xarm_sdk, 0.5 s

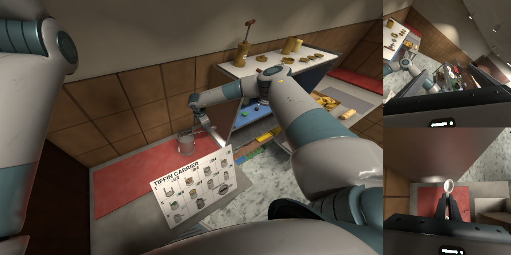R 648 -272 170, 2 -37 -93, -100 -7 0, 9. L 342 -88 990, -23 -94 -25, -63 -5 77, 128. Head -15 48. Camera 134 -22 807, 64 -17 -75, -26 -97 0
right.set_servo_cartesian([647.8, -271.6, 169.5, 179.8, -21.8, -85.8])
right.set_gripper_position(58)
left.set_servo_cartesian([342.0, -88.0, 990.3, 107.6, -35.6, -24.3])
left.set_gripper_position(850)
head.move(-15.0, 47.9)

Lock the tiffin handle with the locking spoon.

right.set_servo_cartesian([645.8, -255.9, 170.0, 179.8, -21.8, -85.8])
right.set_gripper_position(0)
left.set_servo_cartesian([341.9, -87.7, 990.3, 107.5, -35.7, -24.3])
